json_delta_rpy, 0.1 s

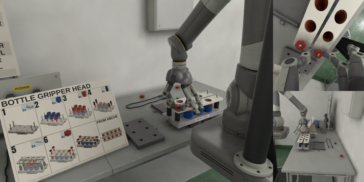R 358 27 128, 0 -1 -100, -92 -39 1, 24, tips 0 -25 175, 30 99 175, 0 22 178, -30 105 172. Base. Camera -268 625 524, 80 -48 -36, -53 -85 -4

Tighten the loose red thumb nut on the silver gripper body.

{"arm": {"grip": 0.06}}
